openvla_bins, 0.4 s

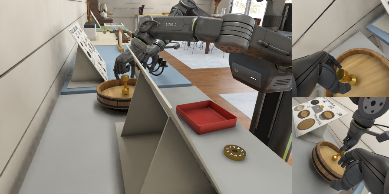R 6 -116 899, -22 96 14, -58 -2 -81, 44, tips 13 11 105, 18 67 106, 4 67 105, -11 68 102, -23 70 92. L -80 -79 800, -1 91 40, 91 -16 39, 29, tips 13 -11 105, 13 -67 105, 5 -37 62, -8 -34 55, -18 -33 50. Base. Camera 366, 1 -91 -41

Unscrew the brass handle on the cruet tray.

128 128 128 128 128 128 139 128 128 128 128 128 128 128 128 128 128 128 128 128 128 128 127 128 128 128 212 167 92 128 128 128 128 128 128 128 128 128 128 128 128 127 128 127 128 128 128
